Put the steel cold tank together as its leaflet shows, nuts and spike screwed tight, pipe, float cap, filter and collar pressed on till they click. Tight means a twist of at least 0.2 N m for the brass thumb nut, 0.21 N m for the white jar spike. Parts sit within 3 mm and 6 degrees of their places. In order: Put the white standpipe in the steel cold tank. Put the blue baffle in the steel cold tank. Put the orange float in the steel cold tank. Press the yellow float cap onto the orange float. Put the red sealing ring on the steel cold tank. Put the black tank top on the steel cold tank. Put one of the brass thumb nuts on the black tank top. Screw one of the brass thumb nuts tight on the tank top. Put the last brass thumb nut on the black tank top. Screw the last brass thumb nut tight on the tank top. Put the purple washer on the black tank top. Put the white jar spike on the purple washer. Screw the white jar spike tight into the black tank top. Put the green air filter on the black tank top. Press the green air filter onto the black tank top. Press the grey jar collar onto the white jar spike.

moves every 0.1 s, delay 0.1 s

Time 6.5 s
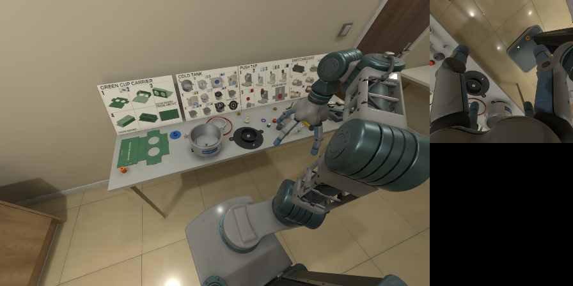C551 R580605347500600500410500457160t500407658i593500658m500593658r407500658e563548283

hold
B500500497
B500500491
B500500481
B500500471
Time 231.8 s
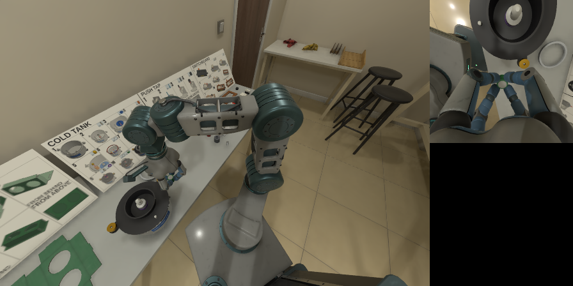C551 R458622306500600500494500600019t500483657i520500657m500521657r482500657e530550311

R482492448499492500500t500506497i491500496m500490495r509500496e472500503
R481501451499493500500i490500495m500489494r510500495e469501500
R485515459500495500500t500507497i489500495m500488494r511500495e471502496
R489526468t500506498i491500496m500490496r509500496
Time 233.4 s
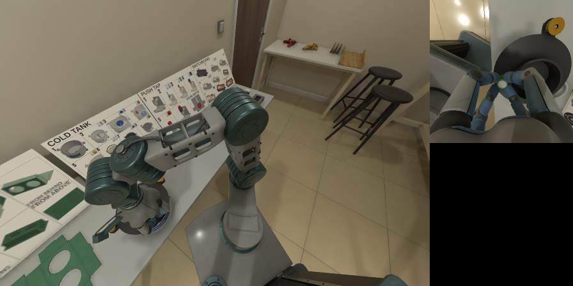C551 R448632279500600500481500598019t500483657i520500657m500520657r482500657e512551309

Ri494501497m500493498r506501498
R500501500
Rt500504498i495500498r506500497
hold
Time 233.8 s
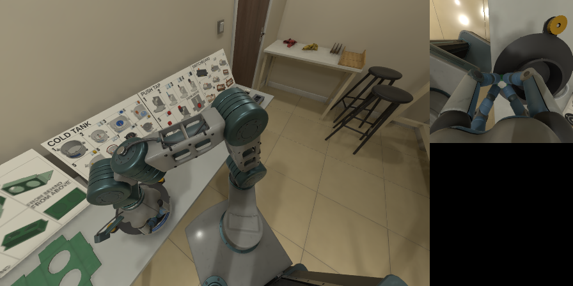C551 R448633280500600500481500598013t500485656i517500655m500517656r485500656e512551308

Rt500503499i497500499m500496498r505500498
Rt500501500i499500500m500499500r501500500
Rt500499500i501500500m500501500r498500500
Rt500497500i503500500m500503500r497500500
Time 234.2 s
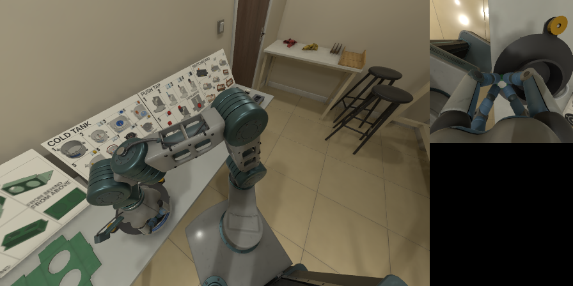C551 R448633279500600500481500598014t500485657i517500656m500517656r484500657e512551308

Rt500495500i505500500m500505500r495500500
Rt500492500i509500500m500508500r493500500
Ri511500502m500510502r494500501
Ri511500502m500511502
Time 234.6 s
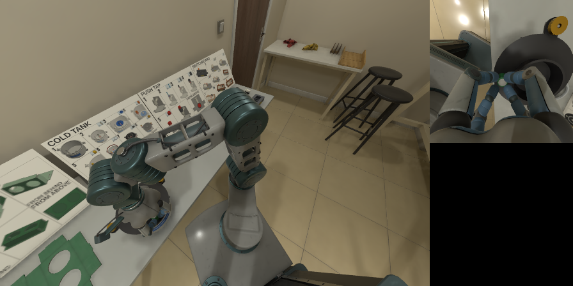C551 R448633279500600500481500598023t500478657i521500655m500521655r479500657e512551309

Rt500498501i511500503m500511503r497500501
R498496502i511500503m500510503
R497492502i511500503m500510503
R496490502i510500503m500509503
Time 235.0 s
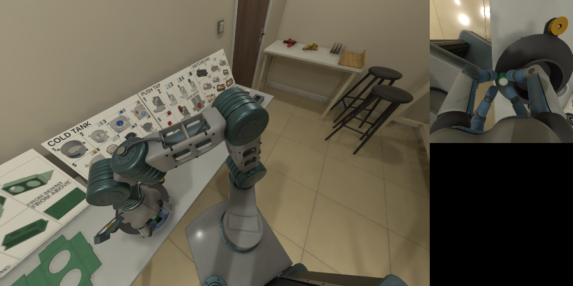C551 R448632279500600500481500598032t500475658i527500656m500526656r475500657e512551309

R496492502i508500503
R496494503
Ri503500502m500503501
Rm500502501
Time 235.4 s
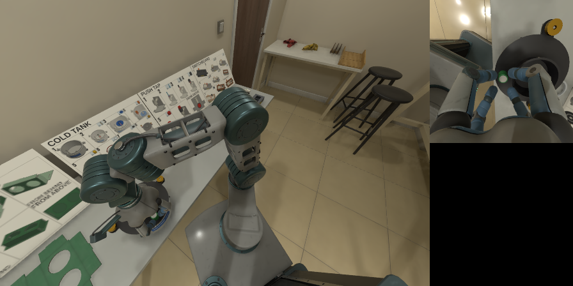C551 R448629279501600500481500598037t500475658i532500658m500531658r475500658e512550309

Ri501500501m500501501
Rm500499500
Rt500505500i493500499m500493499r505500500
Ri491500499m500492499
Rt500506500m500492499r505500500
R500500500t500506500i493500499m500493499r505500500
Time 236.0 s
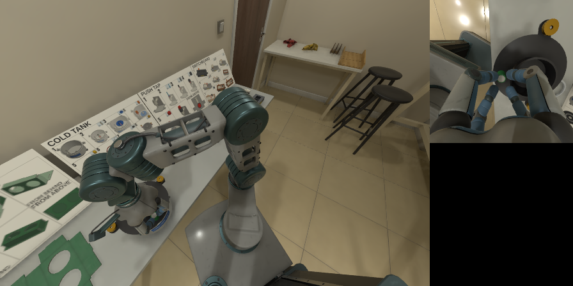C551 R447629280500600500481500598027t500479658i526500658m500526658r479500658e512550309

Rt500506500i493500500m500494500r505500500
Rt500506500i494500500m500494500r505500500
Rt500506500i494500500m500495500r506500500
Rt500506500i494500500m500494500r505500500
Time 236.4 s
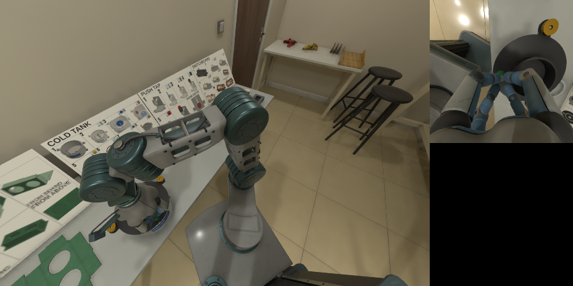C551 R447629280500600500481500598013t500486658i518500658m500519658r484500658e512550309

Rt500506500i494500500m500494500r506500500
Rt500506500i494500500m500494500r506500500
Rt500505499i494500499m500494499r507500499
Ri493500499m500494500
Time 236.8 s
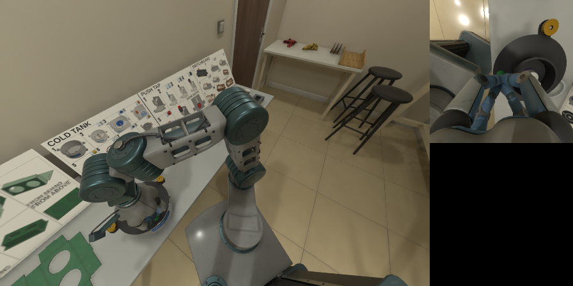C551 R447629280500600500481500598003t500491659i513500659m500513658r488500659e512550309

R500502500i492500498m500494499
R501506500t500506497i493500496m500495497r509500496
R501508500t500511494i486500492m500488493r516500492
R500508500t500515491i479500487m500481488r523500487
